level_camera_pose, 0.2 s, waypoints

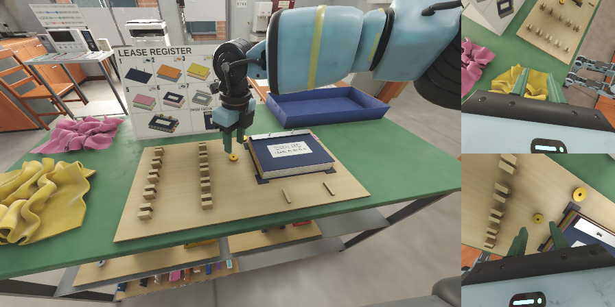R 10 287 336, 0 100 0, 64 0 77, 44. L -432 143 196, 55 79 28, 46 -1 -89, 36. Base. Head -7 44. Camera 365, 0 70 72, 100 0 0
R503572334500600500564500577044 L392536299555579528546499411036 B500500500 E500500

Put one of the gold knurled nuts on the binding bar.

R502577334500600500564501577044 L392536299555579527547499412036
